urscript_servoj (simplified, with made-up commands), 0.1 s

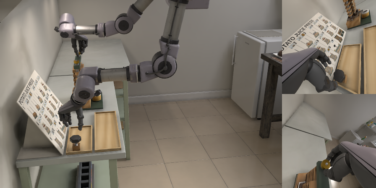R joints 37 3 53 -32 -104 109, 545 -399 284, 0 0 -100, -43 -90 0, 17, tips 14 30 124, 22 66 125, 5 58 122, -12 43 56, -28 40 50. L joints 5 1 82 27 -59 -45, 481 213 126, 0 0 -100, -79 61 0, 54, tips 15 -12 124, 24 -81 125, 5 -81 125, -11 -40 66, -27 -38 59. Torso joints 710. Base. Camera 205 1438 757, -1 -93 -37, -100 2 -2
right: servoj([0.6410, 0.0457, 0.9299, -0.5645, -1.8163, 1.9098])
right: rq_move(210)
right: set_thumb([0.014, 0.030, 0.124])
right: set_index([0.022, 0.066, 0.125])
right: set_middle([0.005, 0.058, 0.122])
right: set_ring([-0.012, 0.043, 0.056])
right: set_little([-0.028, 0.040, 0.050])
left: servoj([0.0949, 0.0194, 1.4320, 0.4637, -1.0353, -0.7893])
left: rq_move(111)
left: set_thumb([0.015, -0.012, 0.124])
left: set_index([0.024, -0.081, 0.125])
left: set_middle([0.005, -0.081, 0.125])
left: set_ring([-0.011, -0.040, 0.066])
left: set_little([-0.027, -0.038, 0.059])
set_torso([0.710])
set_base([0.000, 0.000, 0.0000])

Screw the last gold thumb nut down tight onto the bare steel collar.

right: servoj([0.6602, 0.0515, 0.9029, -0.5606, -1.8094, 1.9211])
right: rq_move(249)
right: set_thumb([0.025, 0.047, 0.118])
right: set_index([0.020, 0.053, 0.121])
right: set_middle([0.005, 0.058, 0.123])
left: servoj([0.0995, 0.0175, 1.4282, 0.4627, -1.0350, -0.7893])
left: set_middle([0.005, -0.080, 0.125])
left: set_ring([-0.012, -0.041, 0.065])
set_base([0.000, 0.000, -0.0002])
